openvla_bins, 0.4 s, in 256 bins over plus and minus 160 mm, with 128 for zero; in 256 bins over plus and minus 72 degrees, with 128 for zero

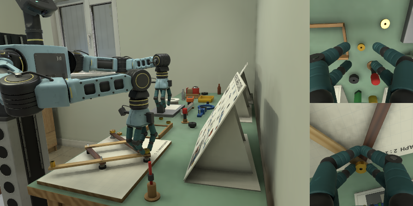R -42 145 723, 5 98 20, 62 -19 76, 0, tips 19 -6 129, 19 4 130, -19 15 130, -19 -17 130. L 43 5 1141, 5 98 20, 41 -20 89, 36, tips 19 26 131, 19 -26 131, -19 -26 131, -19 26 131. Base. Camera 326, -5 -98 -20

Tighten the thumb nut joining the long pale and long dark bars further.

129 127 129 128 139 130 0 128 128 128 128 128 128 128 128 128 128 128 128 128 128 128 128 128 128 81 128 128 128 128 128 128 128 128 128 128 128 128 128 128 128
